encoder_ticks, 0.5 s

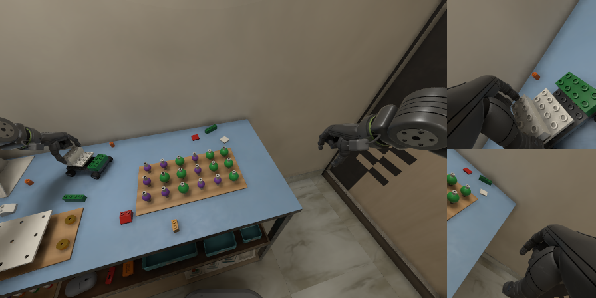R joints 119 82 -107 134 75 -69 46, 432 -270 198, 0 -1 -100, 98 17 -1, 30, tips 13 10 105, 12 69 105, 5 36 63, -8 34 55, -18 33 50. L joints 86 77 -95 71 104 -45 -19, 544 539 80, 0 -1 -100, -99 12 0, 40, tips 13 -3 105, 13 -73 105, 5 -38 53, -9 -36 47, -18 -35 43. Torso joints 634. Base. Head 0 46. Camera 133 1 525, 70 0 -72, 0 -100 0
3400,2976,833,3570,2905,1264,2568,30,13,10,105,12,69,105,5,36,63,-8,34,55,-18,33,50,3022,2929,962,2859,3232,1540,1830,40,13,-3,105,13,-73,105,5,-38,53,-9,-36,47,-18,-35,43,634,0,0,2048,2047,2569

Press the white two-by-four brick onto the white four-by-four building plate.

3399,2974,833,3569,2905,1264,2569,30,12,10,104,12,69,105,5,36,63,-8,34,55,-18,33,50,3010,2925,961,2853,3239,1552,1824,25,14,-26,103,15,-52,103,5,-37,53,-9,-36,47,-18,-35,43,634,0,0,2048,2047,2569
